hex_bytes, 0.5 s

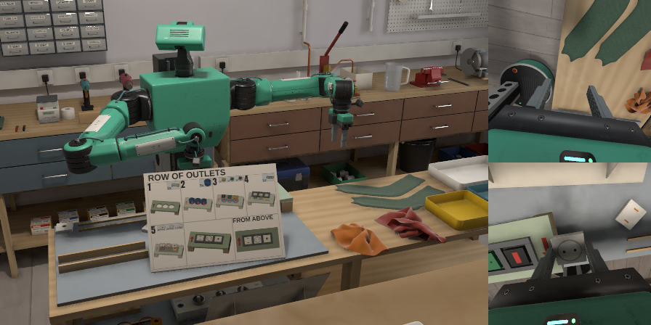R -171 811 1673, -1 100 -1, -94 -2 -34, 54. L 373 730 1953, -1 100 -1, 33 -1 -94, 64. Base. Camera 942, 0 39 92, 100 0 0

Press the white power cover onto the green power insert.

7731B77748008008009C68008008008008008006B4800800800
